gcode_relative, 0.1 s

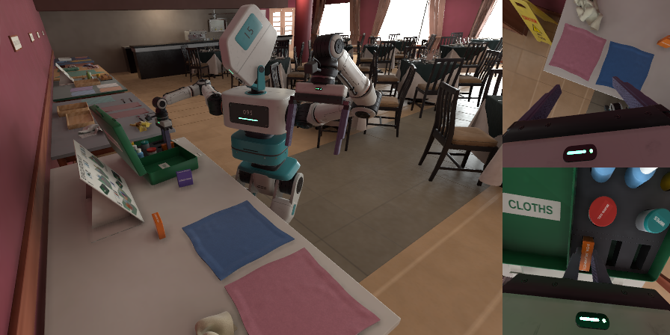R 131 -571 863, 0 0 -100, -36 -93 0, 23. L 486 401 1188, 31 0 -95, 0 -100 0, 128. Base. Camera 1168 597 1500, -76 -44 -48, -48 87 -3

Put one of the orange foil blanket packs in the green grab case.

T1 G91 G1 X0.0 Y0.0 Z0.0 A0.0 B0.0 C0.0 S33.2
